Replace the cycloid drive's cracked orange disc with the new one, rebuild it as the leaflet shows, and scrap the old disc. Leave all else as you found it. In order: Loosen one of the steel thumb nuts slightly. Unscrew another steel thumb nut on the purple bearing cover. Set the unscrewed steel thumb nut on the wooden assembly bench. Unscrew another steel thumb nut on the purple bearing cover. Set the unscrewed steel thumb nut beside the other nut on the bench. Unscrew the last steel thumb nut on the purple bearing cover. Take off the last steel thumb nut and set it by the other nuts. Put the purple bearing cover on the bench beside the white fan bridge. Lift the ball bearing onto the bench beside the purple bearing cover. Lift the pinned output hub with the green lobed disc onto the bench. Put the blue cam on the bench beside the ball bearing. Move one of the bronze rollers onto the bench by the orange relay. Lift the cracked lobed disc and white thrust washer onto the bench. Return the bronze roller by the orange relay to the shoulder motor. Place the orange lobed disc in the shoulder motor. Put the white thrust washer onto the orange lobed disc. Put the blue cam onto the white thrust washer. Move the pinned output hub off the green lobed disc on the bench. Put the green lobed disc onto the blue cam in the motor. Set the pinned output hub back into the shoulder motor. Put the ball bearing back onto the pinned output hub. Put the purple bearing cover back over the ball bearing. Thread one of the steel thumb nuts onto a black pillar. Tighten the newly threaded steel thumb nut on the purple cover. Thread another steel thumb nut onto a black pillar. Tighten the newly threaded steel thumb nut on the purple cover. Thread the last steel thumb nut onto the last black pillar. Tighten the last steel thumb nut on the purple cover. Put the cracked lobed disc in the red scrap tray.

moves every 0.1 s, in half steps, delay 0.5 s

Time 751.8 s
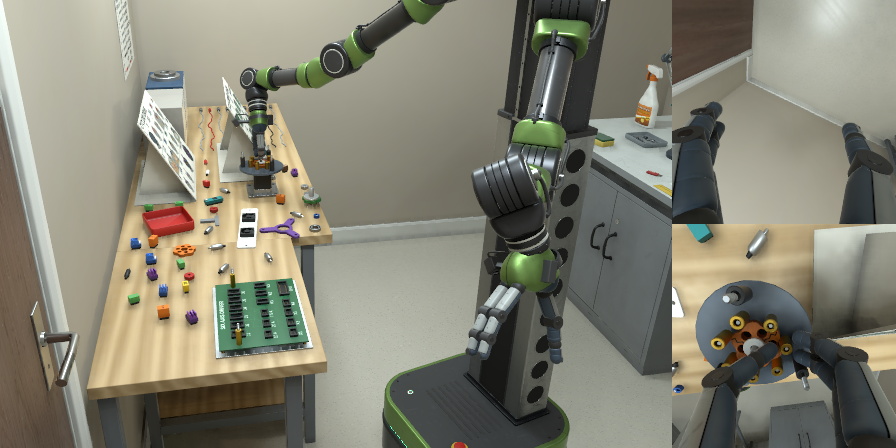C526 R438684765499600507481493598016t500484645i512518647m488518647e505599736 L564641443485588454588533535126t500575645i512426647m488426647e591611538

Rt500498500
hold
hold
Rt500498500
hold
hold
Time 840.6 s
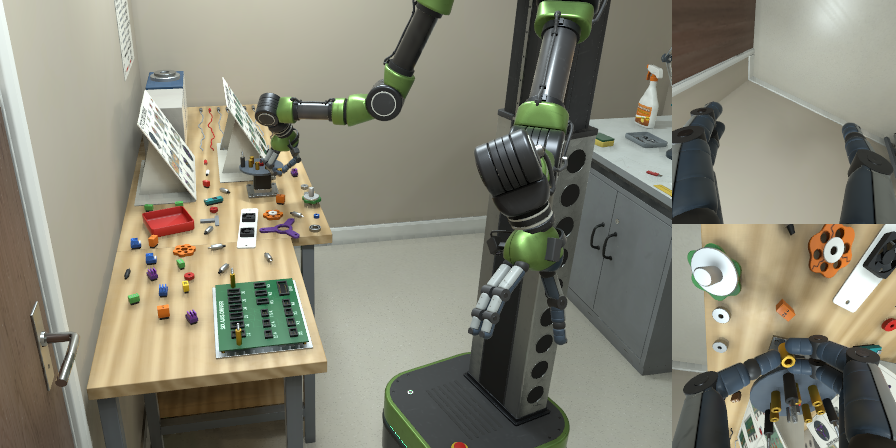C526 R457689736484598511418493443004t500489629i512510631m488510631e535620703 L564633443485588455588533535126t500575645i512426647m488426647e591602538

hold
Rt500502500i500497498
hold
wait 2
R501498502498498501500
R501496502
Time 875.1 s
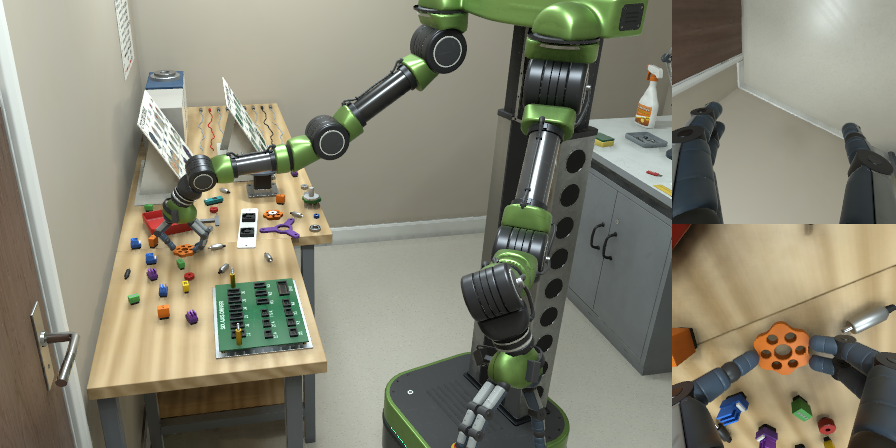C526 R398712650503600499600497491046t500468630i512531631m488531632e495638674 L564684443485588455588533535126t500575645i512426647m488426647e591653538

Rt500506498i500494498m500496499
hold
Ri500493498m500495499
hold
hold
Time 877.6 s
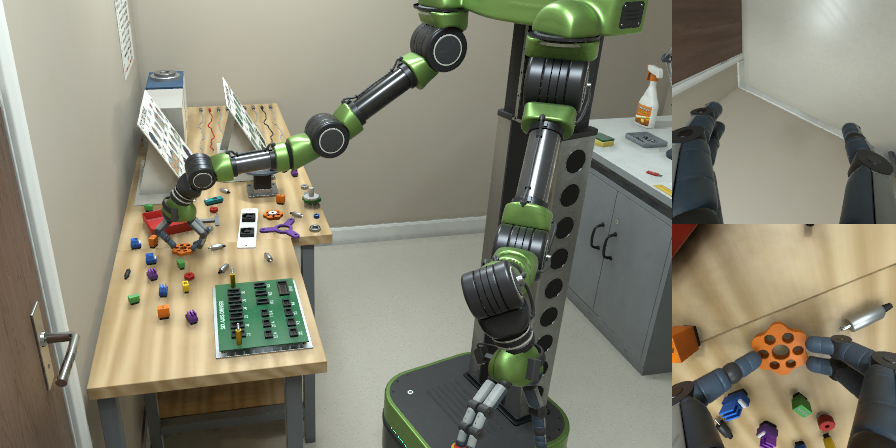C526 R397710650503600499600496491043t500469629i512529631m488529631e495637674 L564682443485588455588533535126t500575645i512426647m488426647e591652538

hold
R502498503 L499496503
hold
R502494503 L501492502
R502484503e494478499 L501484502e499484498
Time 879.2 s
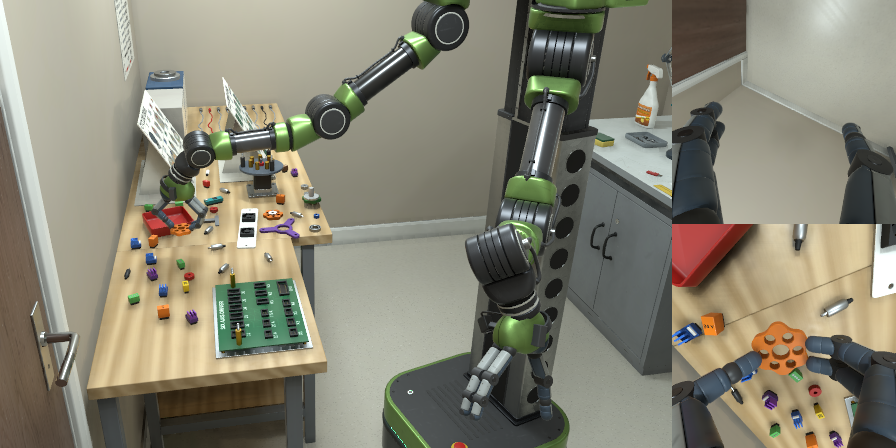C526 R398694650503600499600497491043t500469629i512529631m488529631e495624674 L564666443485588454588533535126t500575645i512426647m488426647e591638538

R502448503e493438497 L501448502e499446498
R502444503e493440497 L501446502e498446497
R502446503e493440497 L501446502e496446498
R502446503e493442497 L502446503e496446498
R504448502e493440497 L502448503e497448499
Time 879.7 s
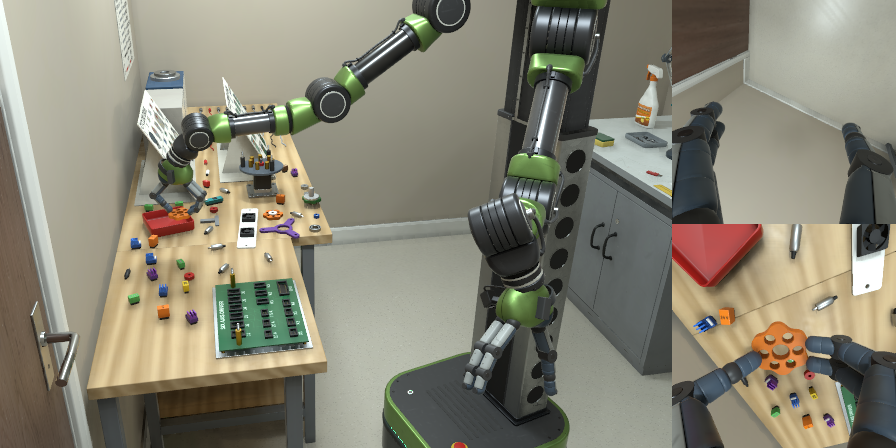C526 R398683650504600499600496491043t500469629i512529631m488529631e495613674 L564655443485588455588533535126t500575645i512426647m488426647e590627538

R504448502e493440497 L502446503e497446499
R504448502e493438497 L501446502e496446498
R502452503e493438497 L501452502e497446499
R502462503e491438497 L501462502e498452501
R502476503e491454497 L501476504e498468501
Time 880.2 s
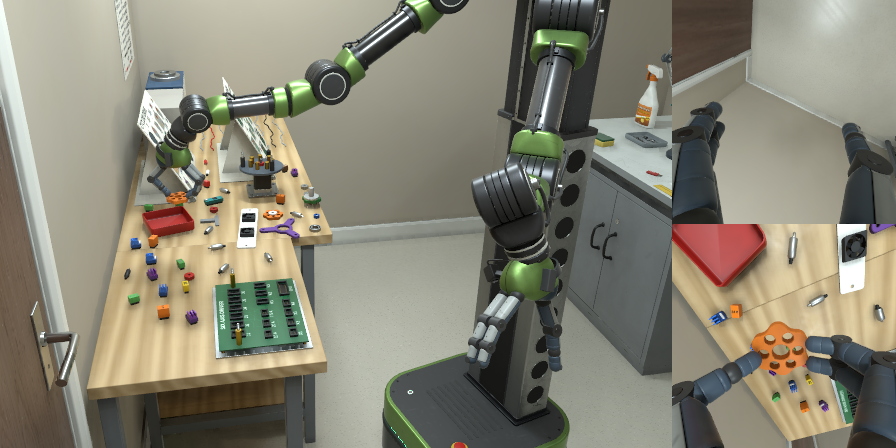C526 R397671650503600499600496491043t500469629i512529631m488529631e495601674 L564643443485588455588533535126t500575645i512426647m488426647e591615538

hold
hold
L501496502
hold
hold
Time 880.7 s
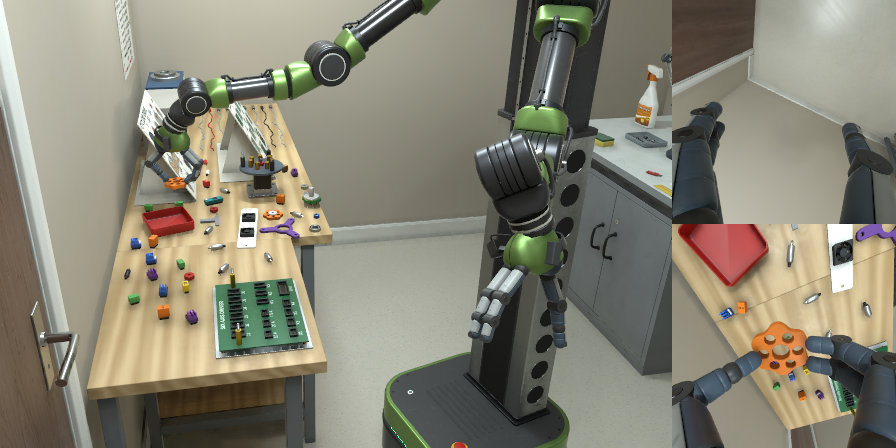C526 R397661650503600499600496491043t500469629i512529631m488529631e495589674 L564633443485588455588533535126t500575645i512426647m488426647e591604538

hold
R505496507500502500500
R506496513500504500500
R508498519500506500500
R511498526500508500500
R513498533500510500500
R517500539500512500500
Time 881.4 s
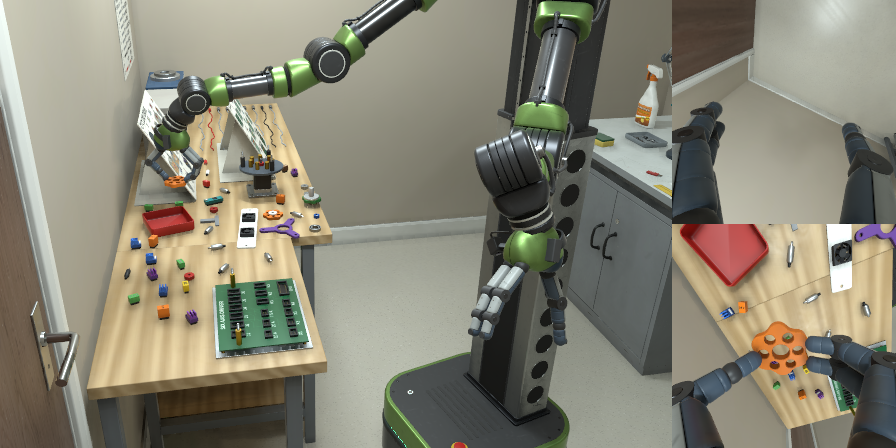C526 R397661650503600499600497491043t500469629i512529631m488529631e495587674 L564633443485588455588533535126t500575645i512426647m488426647e591602538

R520502547500516500500
R523502555500518500500
R526500565500522500500
R529500570500524500500
R530500574500526500500
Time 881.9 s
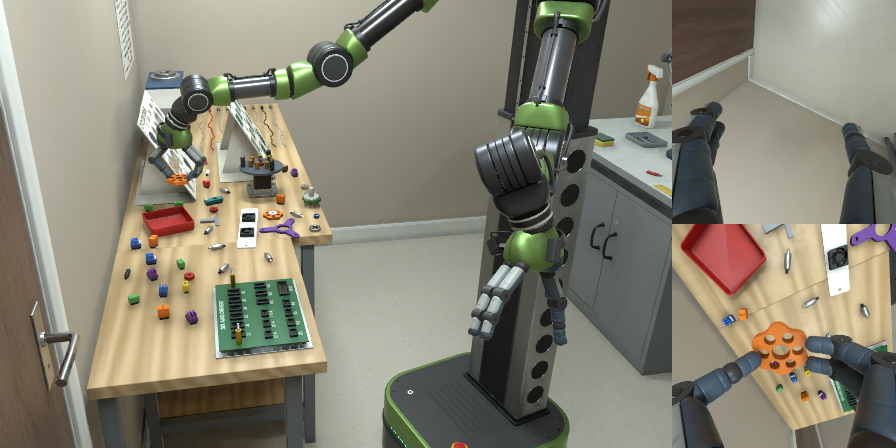C526 R399661654503600499599497486043t500469629i512529631m488529631e497591676 L564633443485588455588533535126t500575645i512426647m488426647e591602538

R531502576500526500500
R531500576500526500500
R532500578500526500500
R532500578500526500500
R530502579500526500500
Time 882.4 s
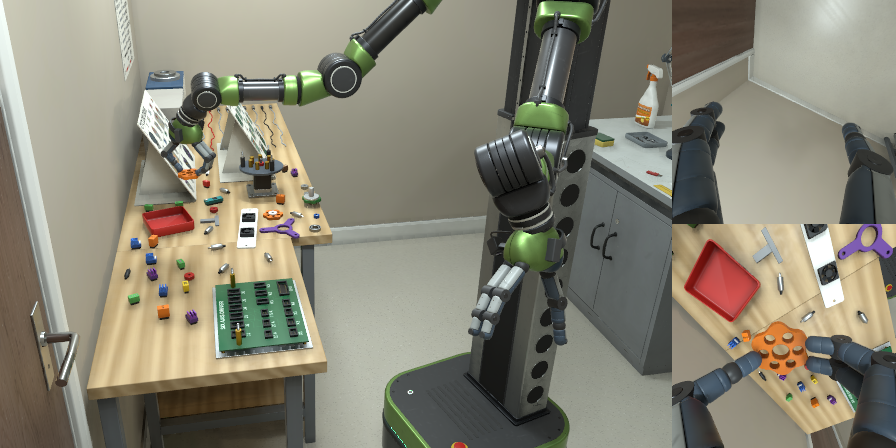C526 R404661666503600499596497472043t500469629i512529631m488529631e503599681 L564633443485588455588533535126t500575645i512426647m488426647e591602538

R529502580501526497500
R527500578501528497500
R529500580502528499500
R530500579500528500500
R531502576500526500500
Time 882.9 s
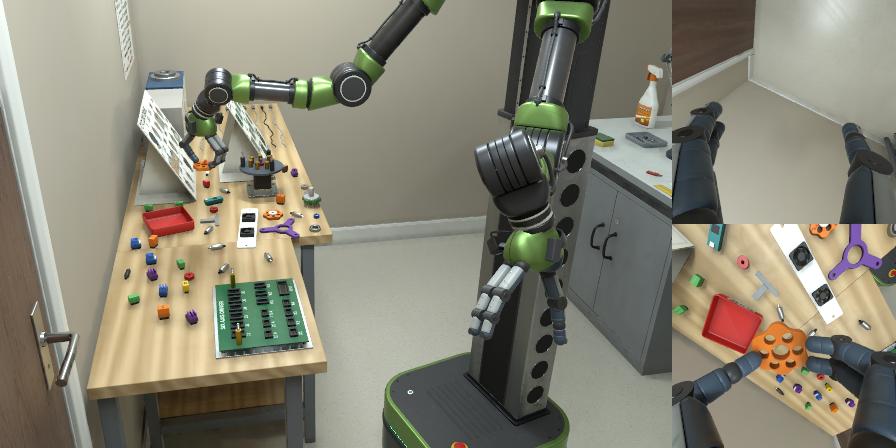C526 R410662682502600498588497453043t500469629i512529631m488529631e511607688 L564633443485588455588533535126t500575645i512426647m488426647e591602538

R532502578500526500500
R530502579500526500500
R532504578500526500500
R530504579500526500500
R529504577502526499500
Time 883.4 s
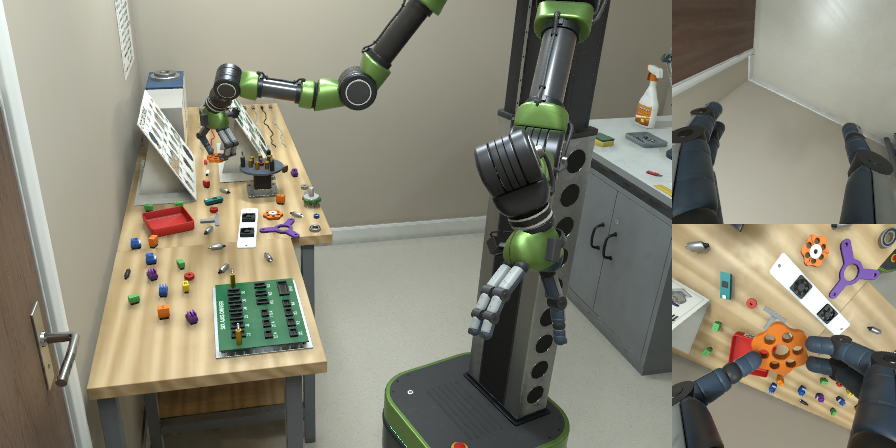C526 R417662700502600497576497435043t500469629i512529631m488529631e515611694 L564633443485588455588533535126t500575645i512426647m488426647e591602538

R530504579502526499500
R529504577502526499500
R531504576500526500500
R531504573500524500500
R533506572500522500500
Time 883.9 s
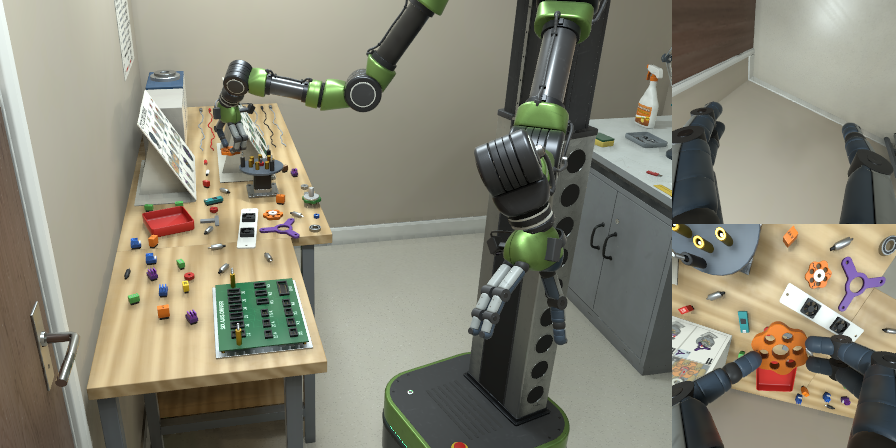C526 R423663717501600496561496421042t500469629i512529631m488529631e520613699 L564633443485588455588533535126t500575645i512426647m488426647e591602538

R531510573500522500500
R532512575502520499500
R531510573502520499500
R529508567500518500500
R528506561500516500500
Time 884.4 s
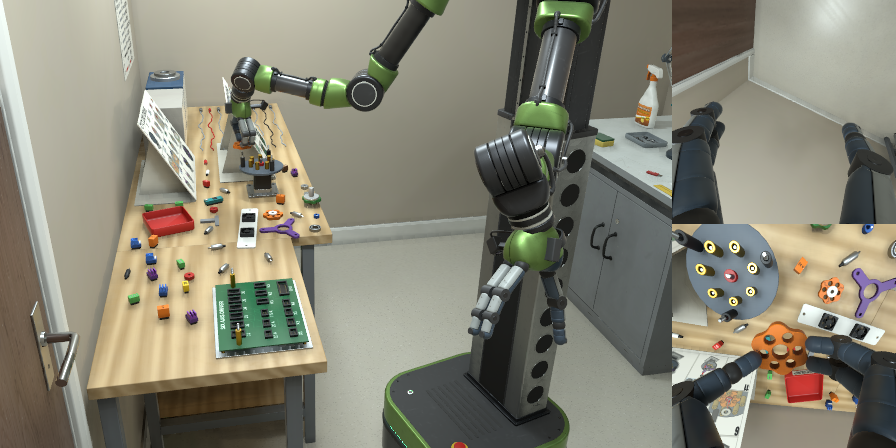C526 R430664734501600496544496410042t500469629i512529631m488529631e522614705 L564633443485588455588533535126t500575645i512426647m488426647e591602538

R523510547501512502500
R518516534503510501500
R511522519
R506522508
R502520503
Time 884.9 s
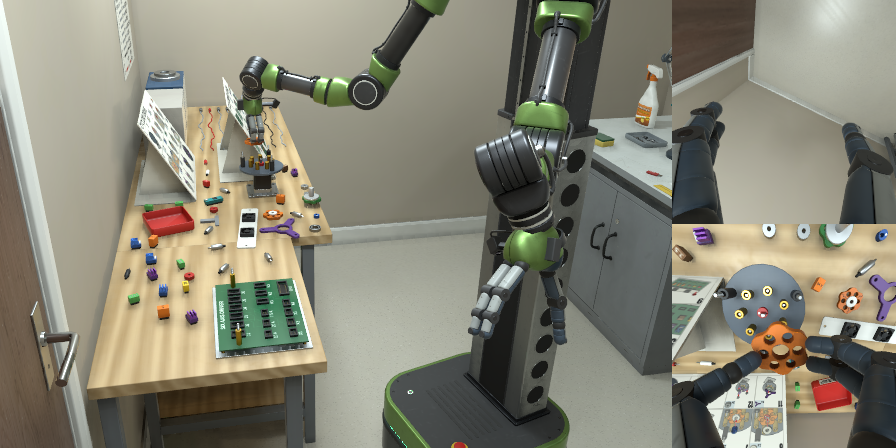C526 R437667750501600496529496405042t500469629i512529631m488529631e524615710 L564633443485588455588533535126t500575645i512426647m488426647e591602538

R500514500
hold
R501502502498500501500
hold
R503498501
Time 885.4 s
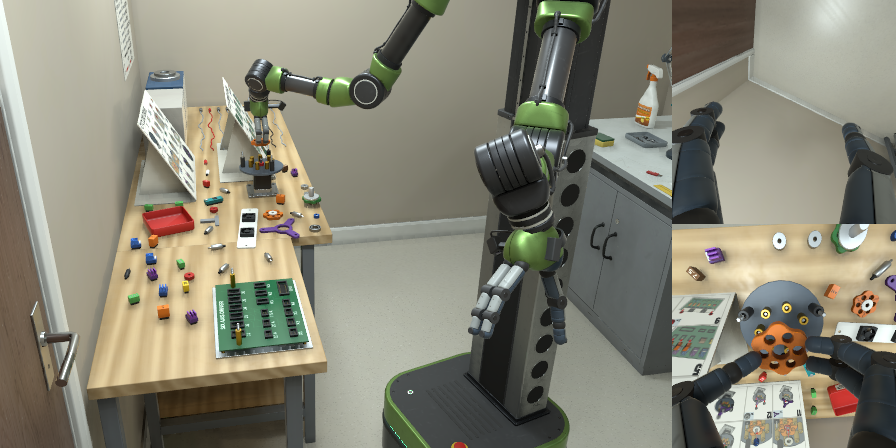C526 R440670757501600497523497403042t500469629i512529631m488529631e525615712 L564633443485588455588533535126t500575645i512426647m488426647e591602538

hold
hold
hold
hold
hold
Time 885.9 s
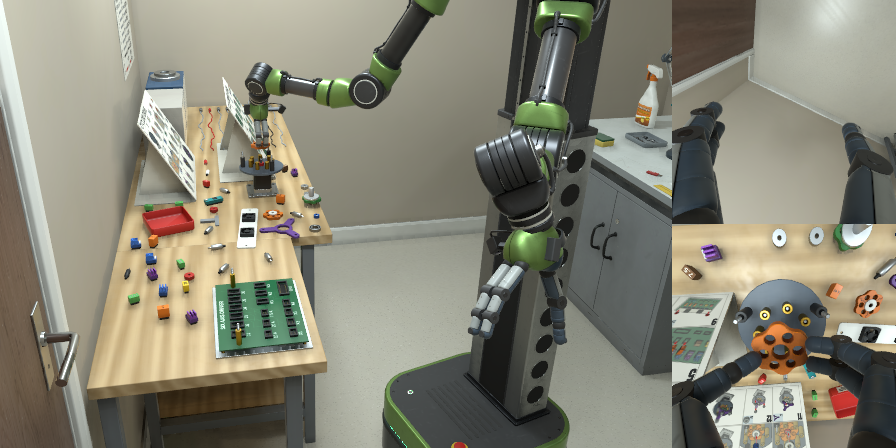C526 R440673757500600497523497403042t500469629i512529631m488529631e525615712 L564633443485588455588533535126t500575645i512426647m488426647e591602538

hold
R501500502
R501508502e496508501 L501508502e499508498
R501524502e496524501 L501524502e499524498
R503540501e497540499 L501540502e499540498
R503544501e497546499 L503546501e499546498
R503538501e497540499 L503538501e499540498
R501522502e497524499 L503522501e499524498
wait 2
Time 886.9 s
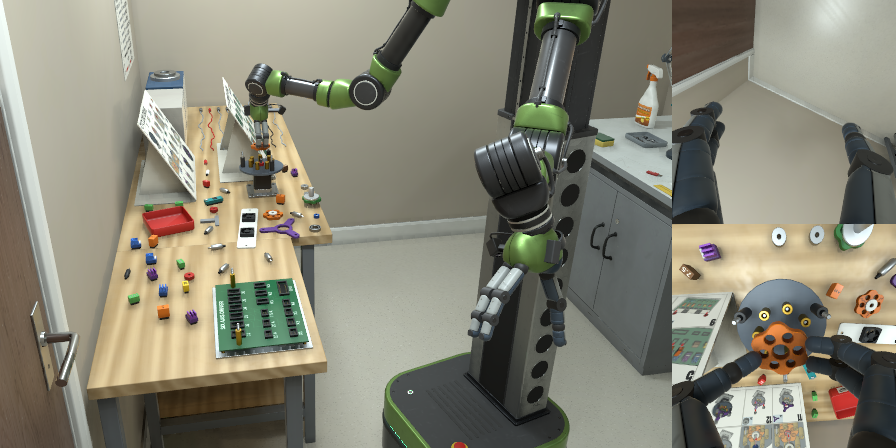C526 R440674757500600497523497403042t500469629i512529631m488529631e525616712 L564634443485588455588533535126t500575645i512426647m488426647e591604538

hold
hold
hold
hold
hold
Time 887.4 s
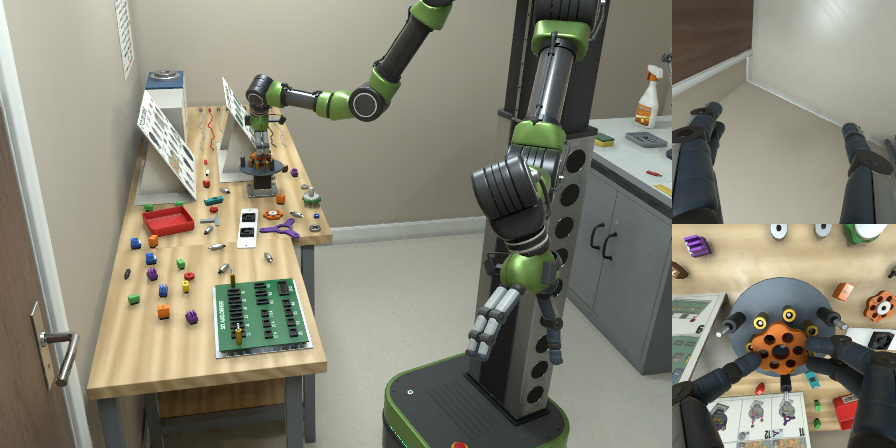C526 R440681757500600497523497403042t500469629i512529631m488529631e525624712 L564642443485588454588533535126t500575645i512426647m488426647e591611538

hold
R503500501 L501500502
R503508501e497508499 L501508502e499508498
R503516501e497514499 L501514502e499516498
R503516501e497516499 L503516501e499516498
Rt500506499i500492497 L503506501
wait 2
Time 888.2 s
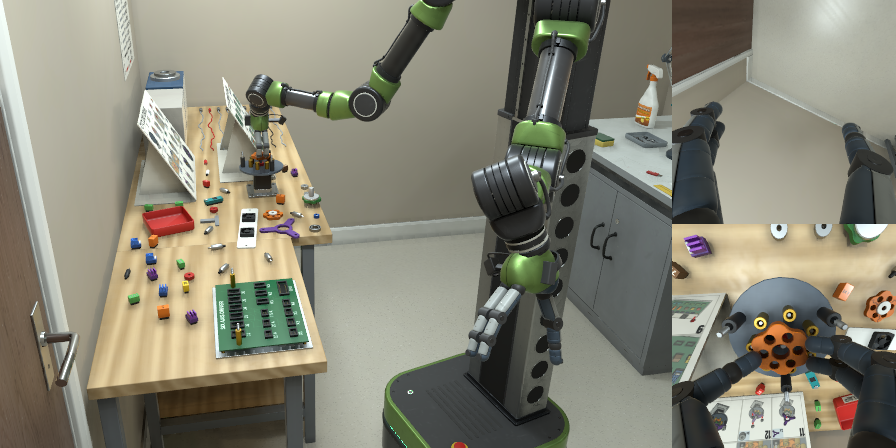C526 R440682757500600497523497403042t500469629i512529631m488529631e525624712 L564642443485588455588533535126t500575645i512426647m488426647e591611538

hold
hold
hold
Rt500503499i500495498
Rt500500499i500499500
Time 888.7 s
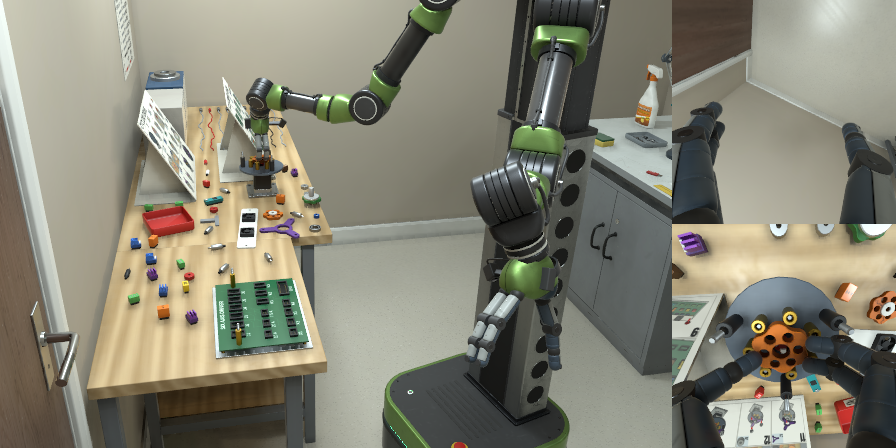C526 R440684757500600497523497403040t500470630i512529631m488525630e525626712 L564644443485588455588533535126t500575645i512426647m488426647e591614538

Rt500498500i500502500m500502500
Rt500497500i500503500m500503500
Rm500504500
Rt500499500m500505500
Rm500504501
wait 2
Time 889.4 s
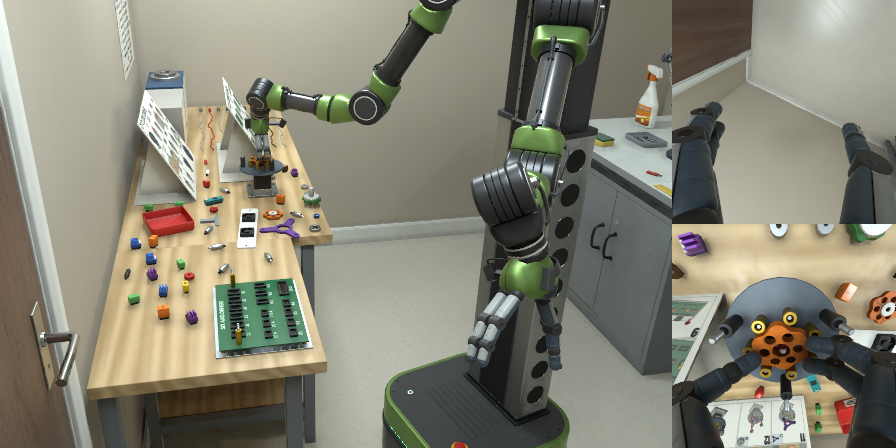C526 R440684757500600497523497403042t500469629i512529631m488526630e525626712 L564644443485588455588533535126t500575645i512426647m488426647e591613538

hold
hold
hold
R500500500
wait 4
R503498501
hold
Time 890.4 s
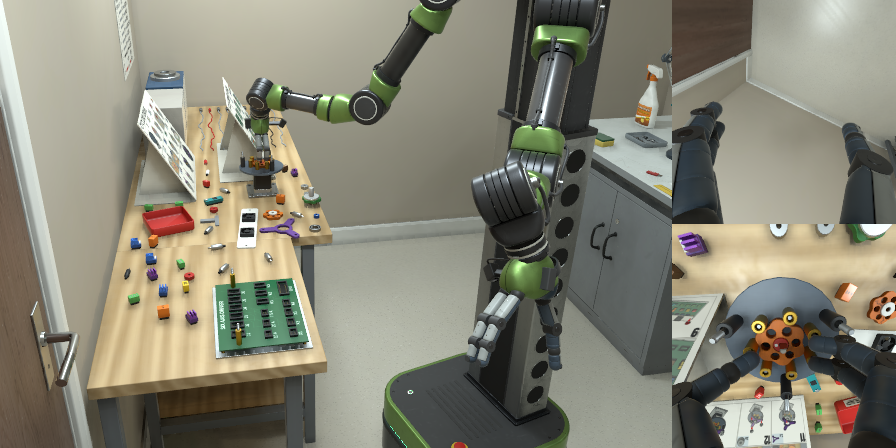C526 R440684757500600497523497403047t500467629i512532631m488531631e525626712 L564644443485588455588533535126t500575645i512426647m488426647e591613538

hold
hold
hold
R501490502e496490501 L501490502e499490498
R501474502e496474501 L501474502e499474498
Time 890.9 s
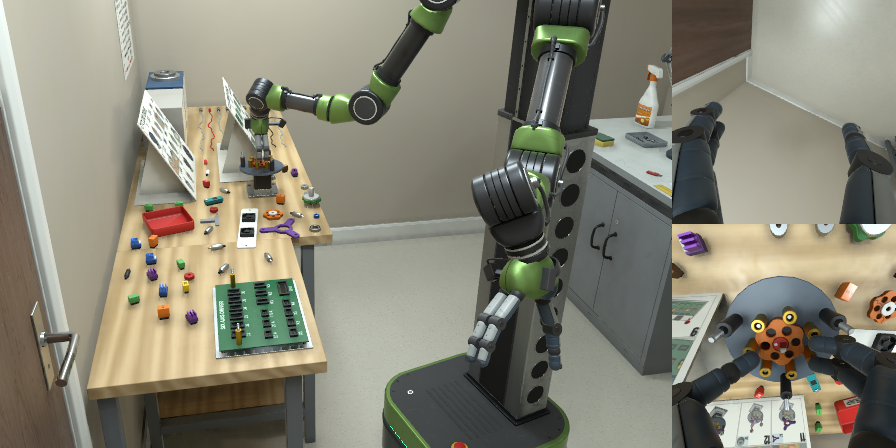C526 R440684757500600497523497403047t500467629i512532631m488531631e525626712 L564644443485588455588533535126t500575645i512426647m488426647e591613538

R501456502e496458501 L501456502e499458498
R503448501e497450499 L503446501e499450498
R503450501e497448499 L504448502e499448498
R503462501e497454499 L504460502e500456500
hold
L501494502
hold
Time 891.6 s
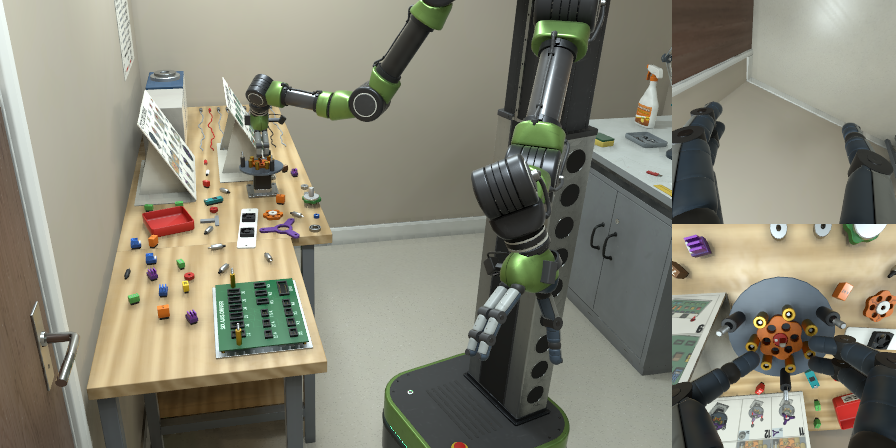C526 R440680757500600497523497403047t500467629i512532631m488531631e525623712 L564640443485588454588533535126t500575645i512426647m488426647e590610538

hold
hold
R503496501
Rt500505500i500496499m500495500
R502498496500502500500
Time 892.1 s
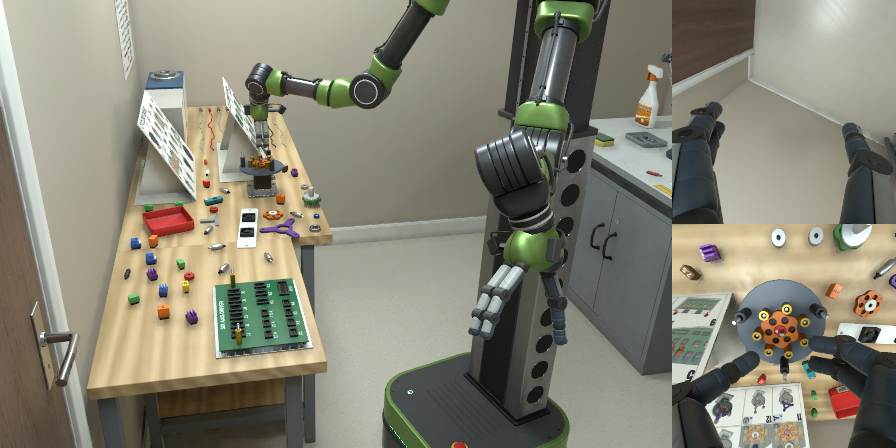C526 R440673757500600497523497403047t500467629i512532631m488531631e525615712 L564633443485588455588533535126t500575645i512426647m488426647e591602538

R503498491i500495500
R507496483500504500500i500498500m500499500
R509496474500506500500t500504498i500496499m500497499
R512494465500510500500t500501500i500499500m500499500
R514492456500512500500
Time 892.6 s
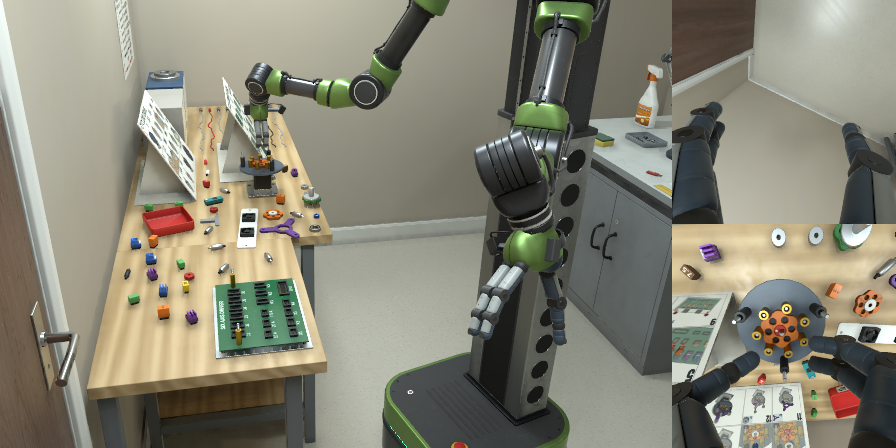C526 R440673757500600497523497403045t500468629i512531631m488530631e525615712 L564633443485588455588533535126t500575645i512426647m488426647e591602538

R518490449500514500500
R521492439500516500500
R523496435499518498500
R524504432499518498500
R522512436497518499500
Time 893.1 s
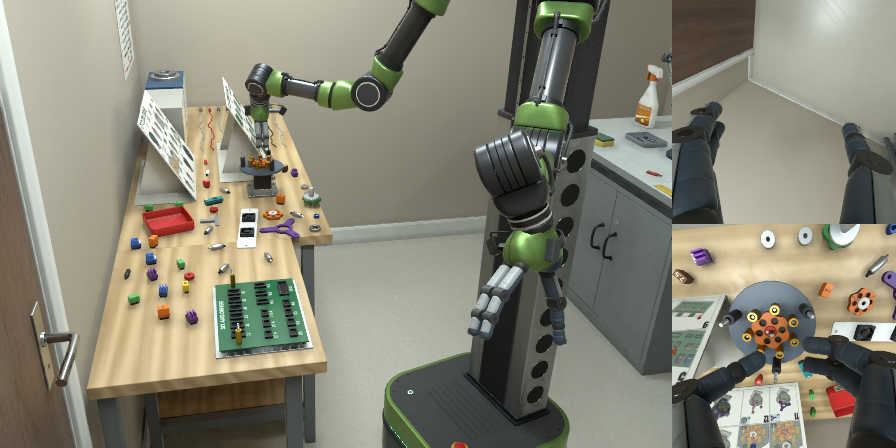C526 R441672752500600497519497402035t500474628i512526630m488525630e527616710 L564633443485588455588533535126t500575645i512426647m488426647e591602538

R521522439498518501500
R521532442500518500500
R519538440499518498500
R518544441499518498500
R513546442497518499500
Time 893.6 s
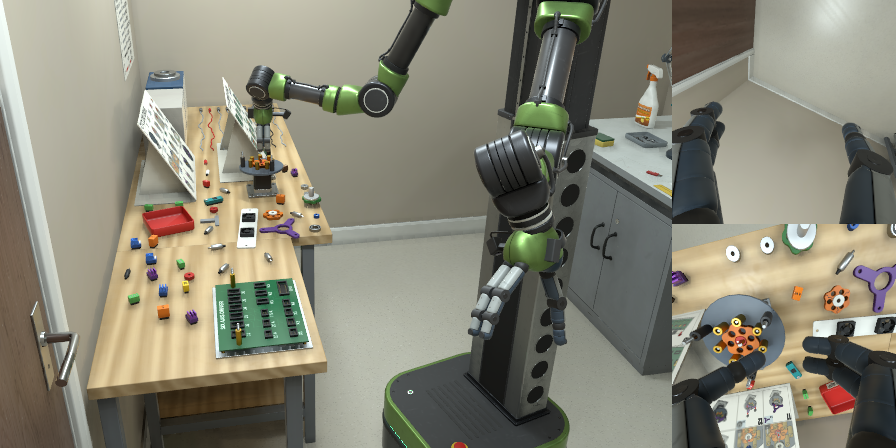C526 R445671739500600497506497400036t500473629i512526631m488526630e531619704 L564633443485588455588533535126t500575645i512426647m488426647e591602538

R512550440498518501500
R511550442498518501500
R513552445500518500500
R512552450499518498500
R510554462497514499500
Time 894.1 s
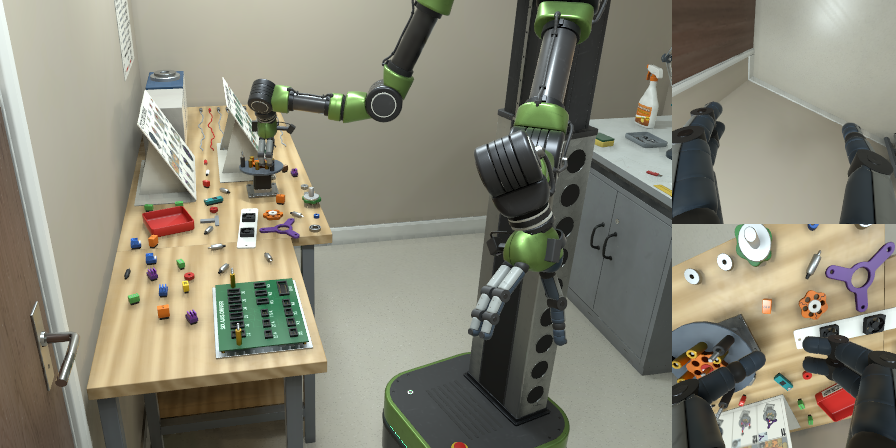C526 R449678725499600497492497400036t500473629i512526631m488526630e534621700 L564633443485588455588533535126t500575645i512426647m488426647e591602538

R507554475498508501500
R505552487
R504548495
R503540501
R502532503
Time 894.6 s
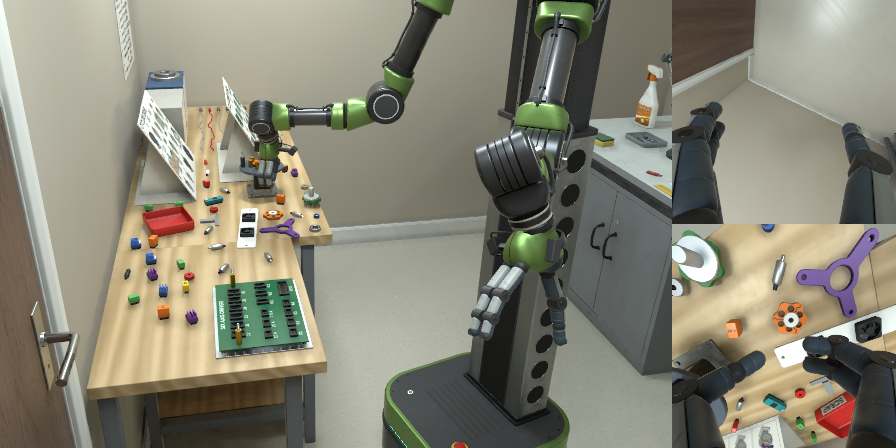C526 R452690712499600497478496402036t500473629i512526631m488526630e534621696 L564633443485588455588533535126t500575645i512426647m488426647e591602538

R501524504
R501516504
hold
hold
hold
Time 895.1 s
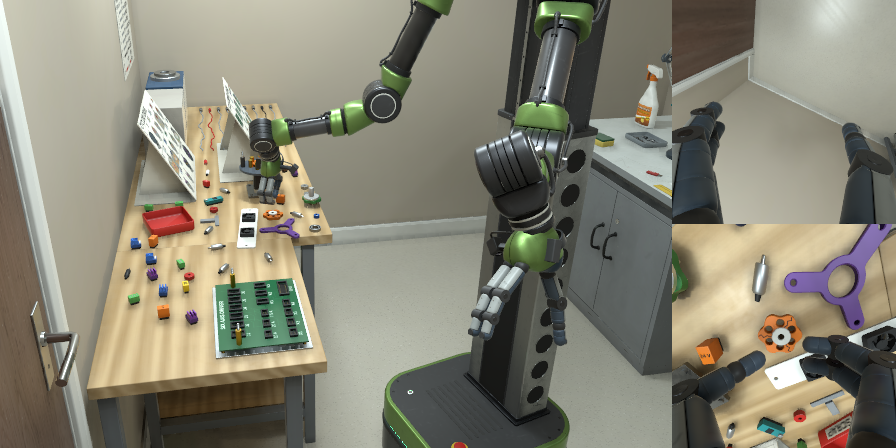C526 R452702708499600496475496403036t500473629i512526631m488526630e532620695 L564633443485588455588533535126t500575645i512426647m488426647e591602538

hold
hold
hold
hold
hold
hold
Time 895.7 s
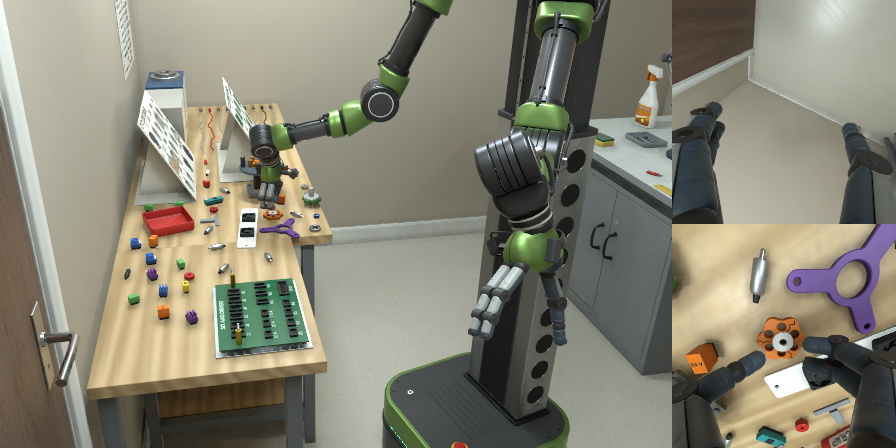C526 R452705708498600496475496403036t500473629i512526631m488526630e530619695 L564633443485588455588533535126t500575645i512426647m488426647e591602538

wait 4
R501500502
R501508502e494506499 L501506502e499506498
R501522502e494520499 L501520502e499520498
R501532502e496532501 L501532502e499532498
R501530502e497534499 L501530502e499532498
R501518502e497520499 L501516502
hold
L502498503
hold
hold
hold
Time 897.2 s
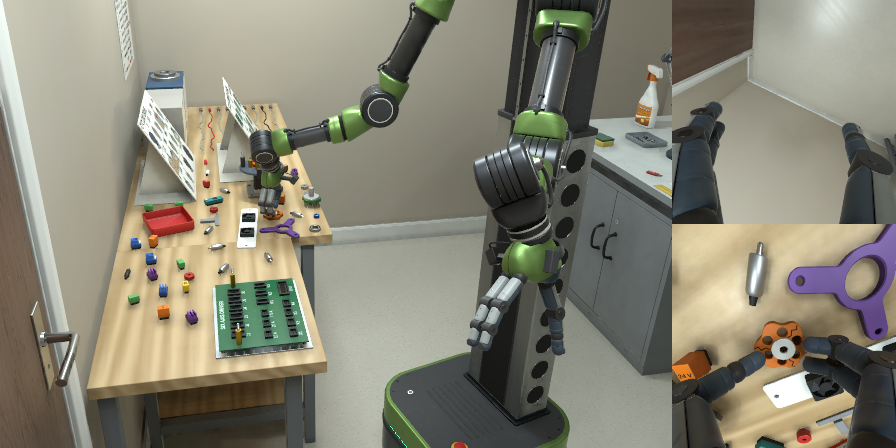C526 R452710708498600496475496403036t500473629i512526631m488526630e530624695 L564638443485588455588533535126t500575645i512426647m488426647e591607538

Rt500503501i500497500m500497500
Rt500504500i500495500m500495500
Rt500504500i500495500
Rt500505500i500495500m500495500
Rt500500501i500495500m500495500
Ri500495500m500495500
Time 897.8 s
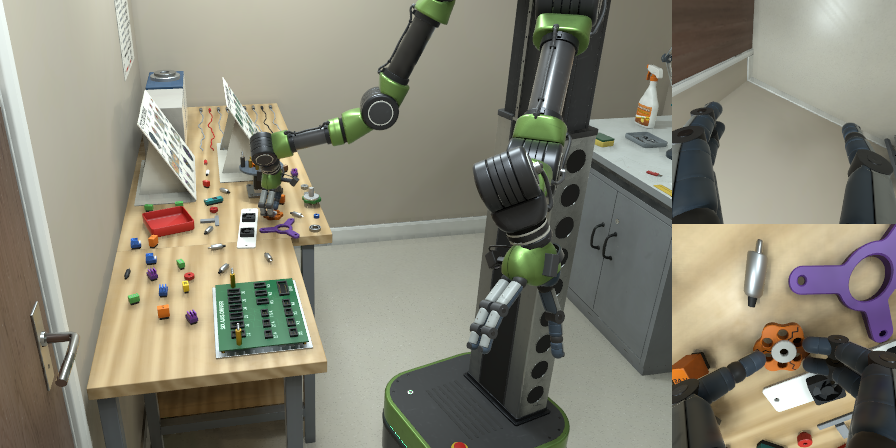C526 R452711708498600496475496403035t500473629i512526631m488526630e530625695 L564639443485588455588533535126t500575645i512426647m488426647e591608538

Ri500495500m500495500
Rt500498500i500495500m500495500
Ri500495500m500495500
Ri500495500m500495500
Ri500495500m500495500
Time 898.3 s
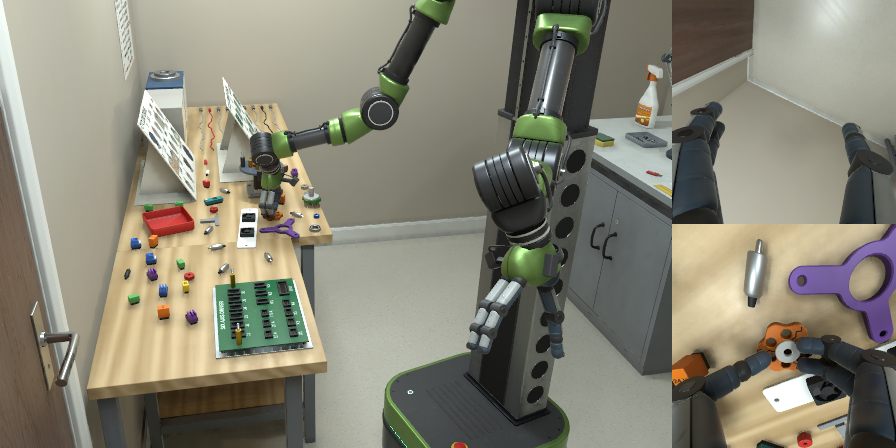C526 R452711708498600496475496403023t500479629i512519631m488519630e530625695 L564639443485588455588533535126t500575645i512426647m488426647e591608538

Ri500495500m500495500
Ri500495500m500495500
Ri500500499m500500499
Rt500503499i500499499m500500499
Rt500504499i500499498m500499498
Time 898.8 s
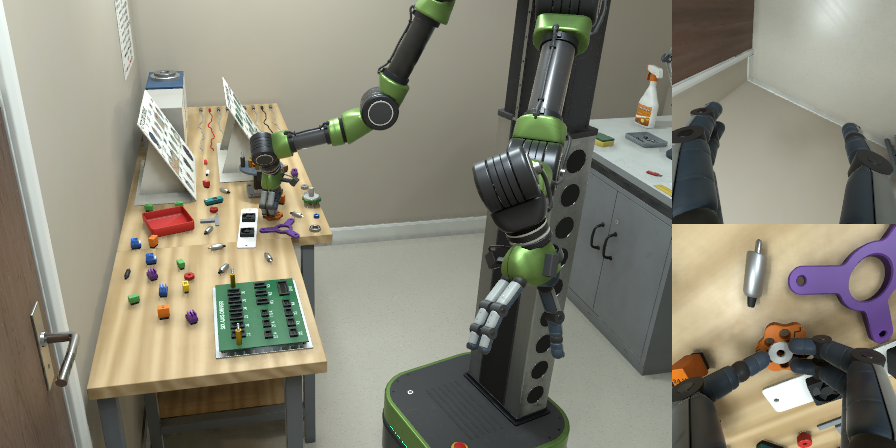C526 R452711708498600496475496403017t500478629i512512631m488512630e530625695 L564639443485588455588533535126t500575645i512426647m488426647e591608538

hold
Ri500498499m500498499
hold
hold
hold
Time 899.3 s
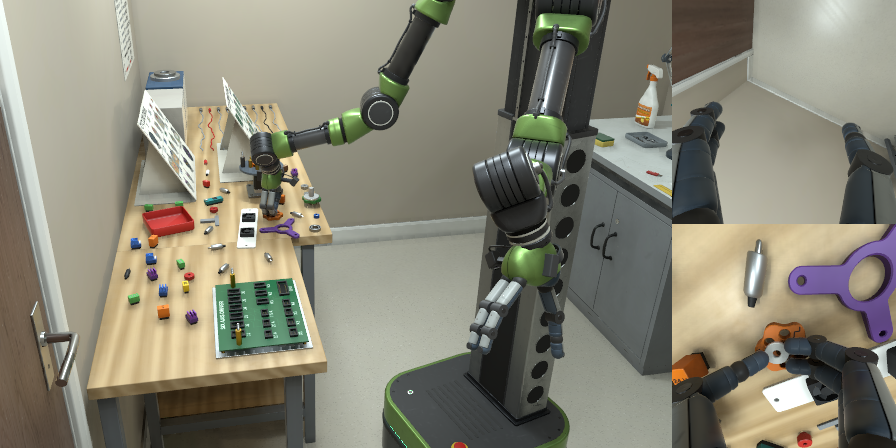C526 R452711708498600496475496403015t500477629i512509631m488509630e530625695 L564639443485588455588533535126t500575645i512426647m488426647e591608538

hold
hold
R501498502
R501494502
R501490502
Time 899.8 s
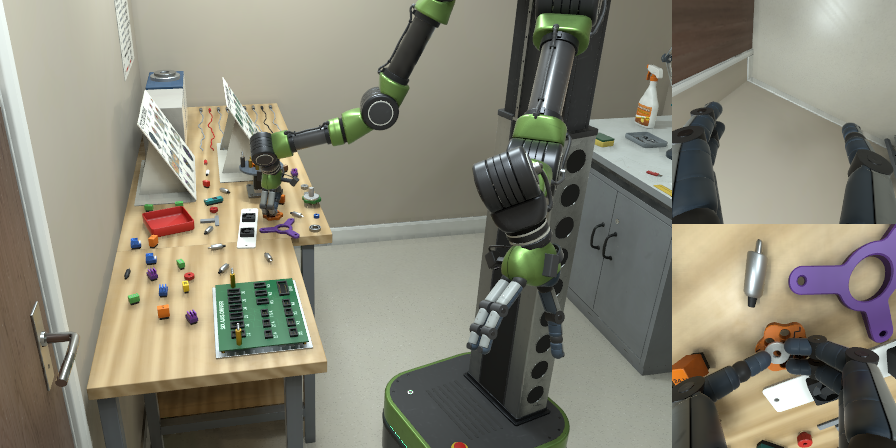C526 R452711708498600496475496403013t500479628i512509630m488509630e530625695 L564639443485588455588533535126t500575645i512426647m488426647e591608538

R501486502t500503499i500498499
R500484500
R500482500
R501480502
R501480502
R502482503
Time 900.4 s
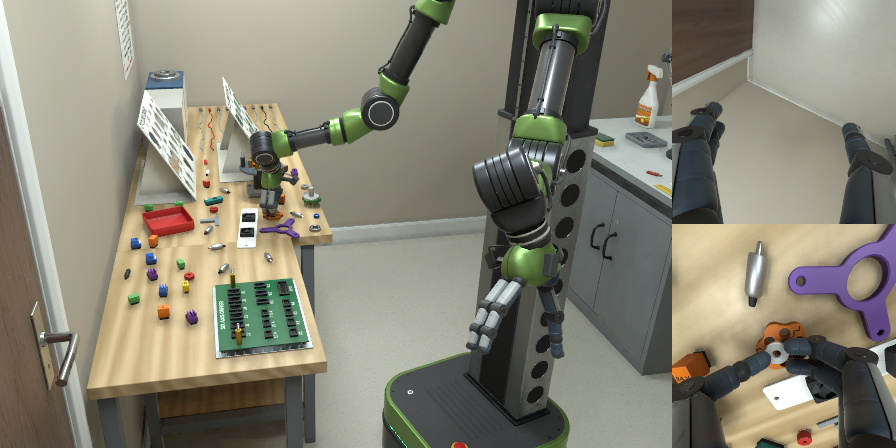C526 R452710708498600496475496403013t500479629i512508630m488508630e531625695 L564639443485588455588533535126t500575645i512426647m488426647e591608538

R502484503
R502486503
R501490502
hold
hold
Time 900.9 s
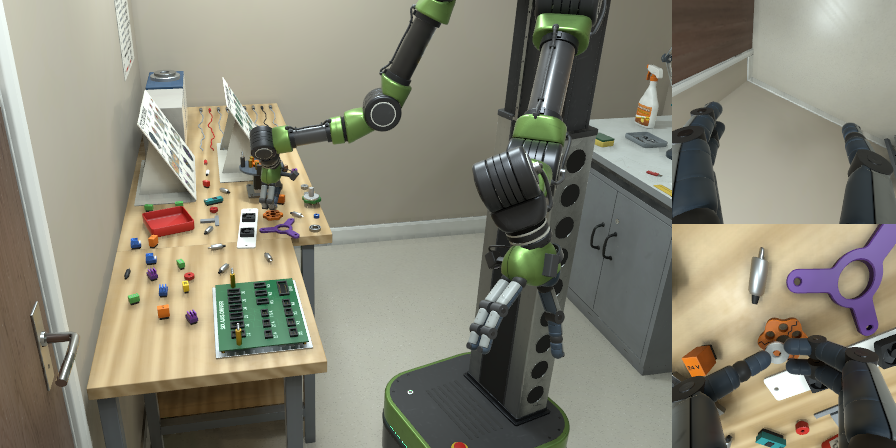C526 R452706708498600496475496403013t500479629i512509630m488508630e532625695 L564639443485588455588533535126t500575645i512426647m488426647e591608538

hold
R502494503
R501490504
R499482506500498500500
R499476506500496500500
R498468508500494500500
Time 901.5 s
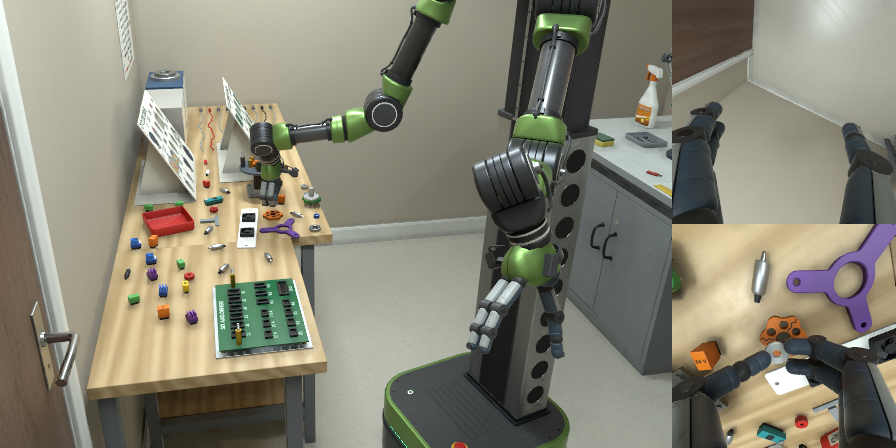C526 R452704708498600496475496403013t500479629i512509630m488508630e533626695 L564639443485588455588533535126t500575645i512426647m488426647e591608538

R500460510500492500500
R498452511500490500500
R497446514500490500500
R497438517500488500500
R495432518500488500500
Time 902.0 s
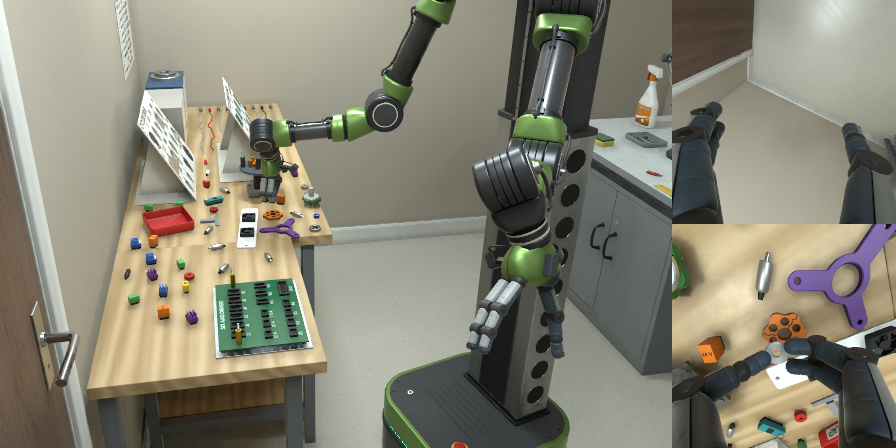C526 R452700709498600496476496403013t500479629i512509630m488508630e534626696 L564639443485588455588533535126t500575645i512426647m488426647e591608538

R496430519500488500500
R495430521500488500500
R496432522499486498500
R494436526499484498500
R492448535500482500500
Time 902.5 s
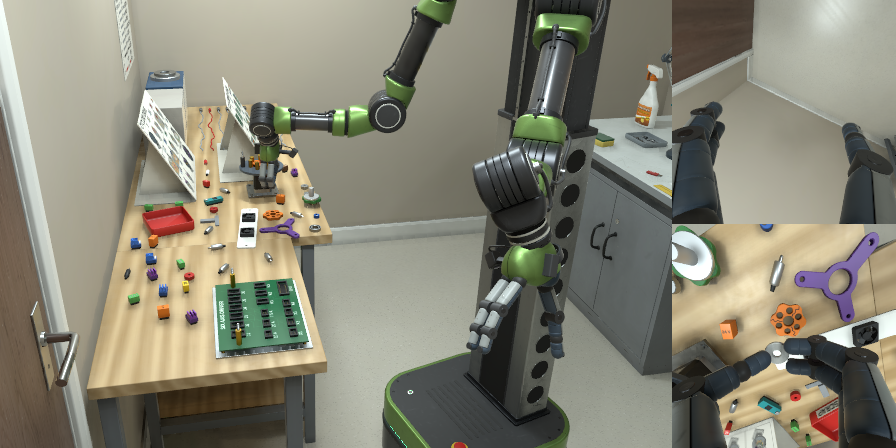C526 R451689712499600496484496401013t500479629i512509630m488508630e536627696 L564639443485588455588533535126t500575645i512426647m488426647e591608538

R489460544500478500500
R486476551500472500500
R485486556500470500500
R486494564501468502500
R486496568501468502500
